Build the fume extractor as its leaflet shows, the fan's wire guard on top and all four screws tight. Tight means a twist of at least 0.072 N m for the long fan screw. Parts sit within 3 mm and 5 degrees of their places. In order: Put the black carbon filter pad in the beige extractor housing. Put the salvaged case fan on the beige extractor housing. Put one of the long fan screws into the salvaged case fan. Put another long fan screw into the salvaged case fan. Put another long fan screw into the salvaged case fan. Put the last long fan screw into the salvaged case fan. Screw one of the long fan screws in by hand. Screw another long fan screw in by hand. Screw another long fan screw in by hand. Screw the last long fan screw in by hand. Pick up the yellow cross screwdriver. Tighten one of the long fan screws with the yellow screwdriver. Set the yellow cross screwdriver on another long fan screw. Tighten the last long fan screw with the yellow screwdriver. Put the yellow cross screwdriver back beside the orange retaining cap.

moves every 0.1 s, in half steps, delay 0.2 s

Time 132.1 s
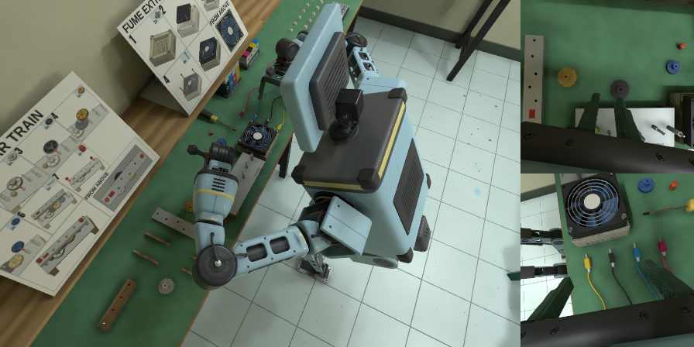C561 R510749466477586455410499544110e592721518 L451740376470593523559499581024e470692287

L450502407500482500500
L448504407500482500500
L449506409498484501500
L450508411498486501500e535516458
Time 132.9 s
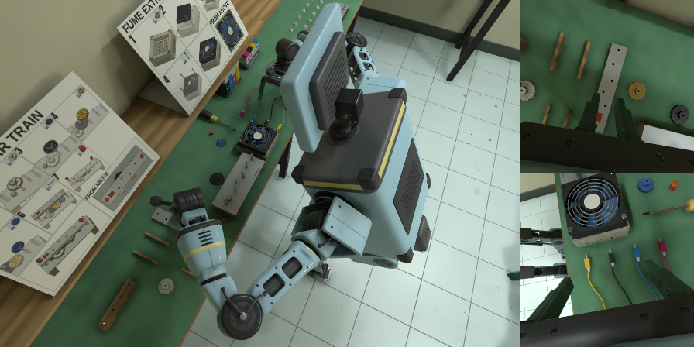C561 R510749466477586455410499544110e592721518 L429741336465593514536499593024e485702262

L450514411498486501500
L448514412498486501500
L448512412500488500500
L450512411500488500500
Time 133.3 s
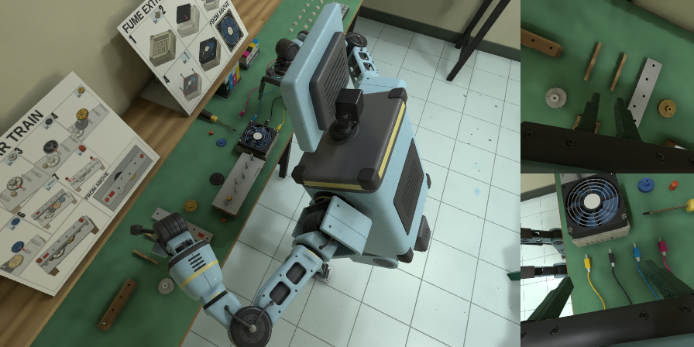C561 R510749466477586455410499544110e592721518 L418744317464593510526499596024e490707256

L450512411500486500500
L452512410498486501500
L451512413499486503500
L451512413499486503500
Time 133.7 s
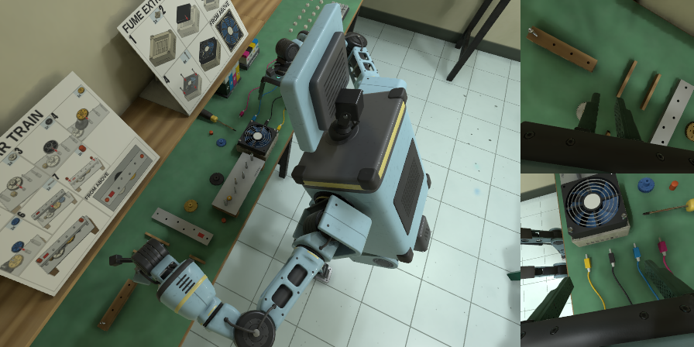C561 R510749466477586455410499544110e592721518 L407747298464593507517499599024e492709255

Re500502500 L452512415500486500500e486490511
L451512417500488500500
L451512431498490501500
L453520445498492501500
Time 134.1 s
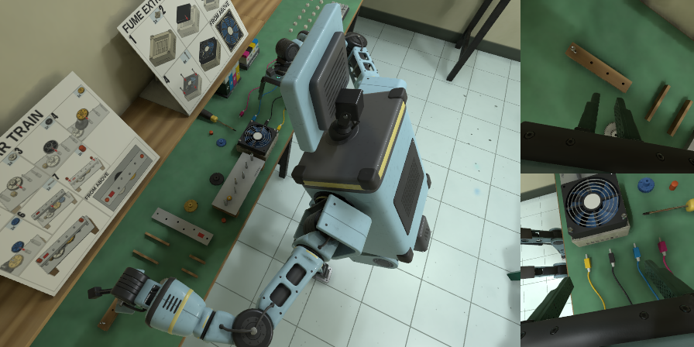C561 R510749466477586455410499544110e592721518 L397750279463593503507499600024e491709256

L456522464
L460524477
L459524484
L460524486
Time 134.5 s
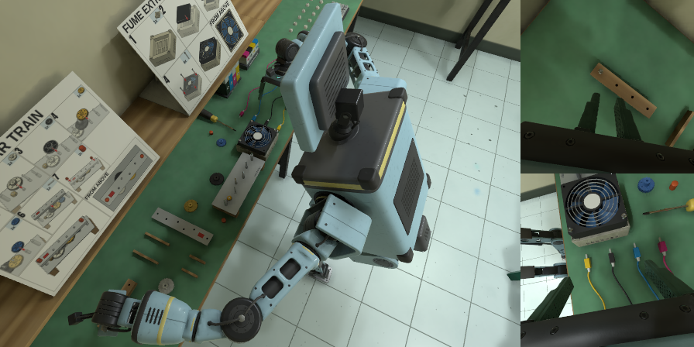C561 R510749466477586455410499544110e592721518 L387754267463593501502499600024e484707262

L468522489
L478516491
L488508495
hold
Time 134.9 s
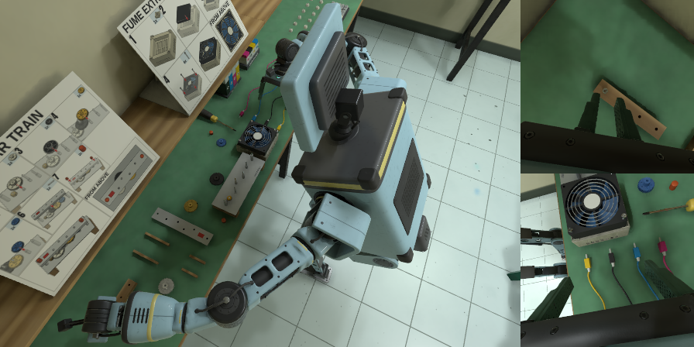C561 R510749466477586455410499544110e592721518 L380758264463593501502499600024e476708271

hold
L500500500
hold
L498502501
L498506501
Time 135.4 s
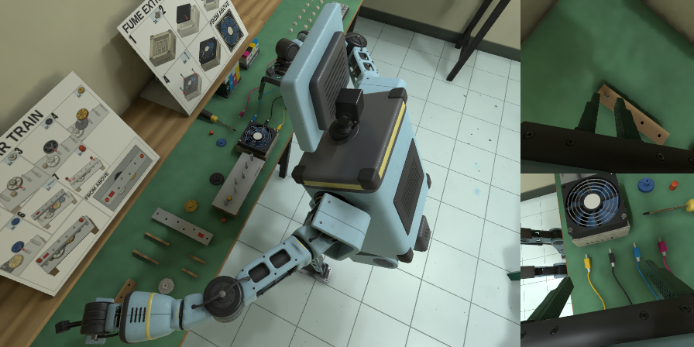C561 R510749466477586455410499544110e592721518 L377760263462593501502500600024e475709273

L496510500
L495512498
L496512500
L496512500
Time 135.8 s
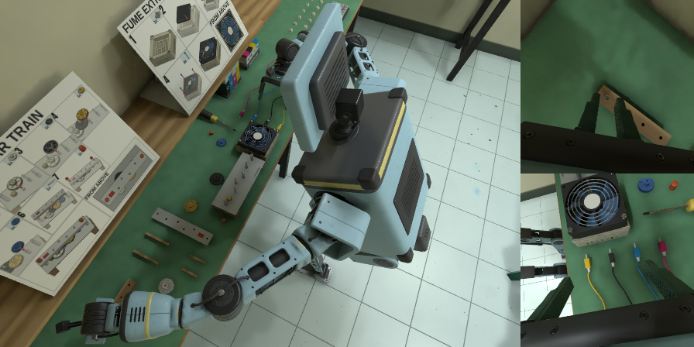C561 R510749466477586455410499544110e592721518 L377761263462593501502500600024e474710274

L496510500
L496508500
hold
hold
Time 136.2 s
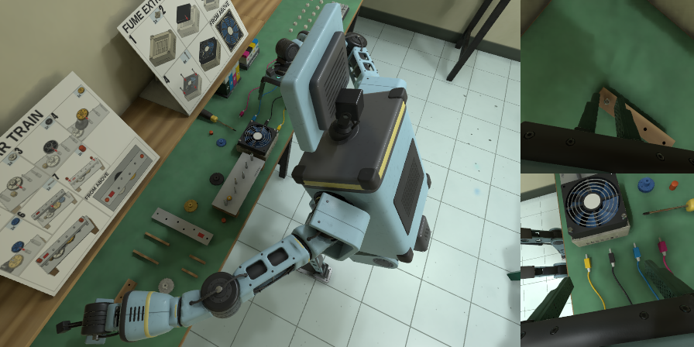C561 R510749466477586455410499544110e592721518 L376764263462593501502500600024e473711276

hold
L500500500500500500476
hold
hold
hold
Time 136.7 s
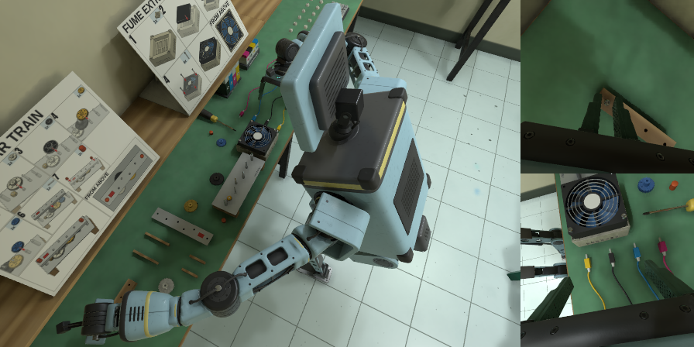C561 R510749466477586455410499544110e592721518 L376764263462593501502500600011e472711276

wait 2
L500496500
L500492500
L500486500
L500484500
